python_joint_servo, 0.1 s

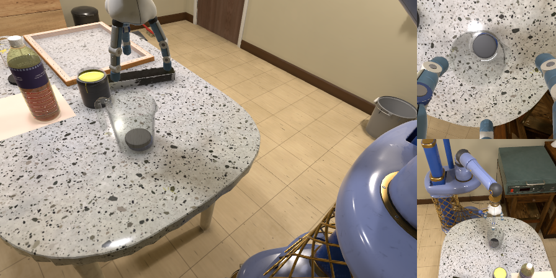R joints 86 49 35 60 -31 74 -134, 267 -569 269, -2 -9 -100, 17 98 -9, 107, tips 0 -56 155, 57 34 152, -54 31 155. Torso joints 530. Camera 508 -92 530, -53 -51 -68, -75 66 9
arm.servo_j([1.501, 0.860, 0.616, 1.053, -0.534, 1.290, -2.345])
arm.gripper.move(0.107)
arm.move_thumb(0.000, -0.056, 0.155)
arm.move_index(0.057, 0.034, 0.152)
arm.move_middle(-0.054, 0.031, 0.155)
torso.move(0.530)

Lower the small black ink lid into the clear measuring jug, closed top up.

arm.gripper.move(0.142)
arm.move_thumb(0.000, -0.079, 0.148)
arm.move_index(0.071, 0.041, 0.147)
arm.move_middle(-0.070, 0.040, 0.147)
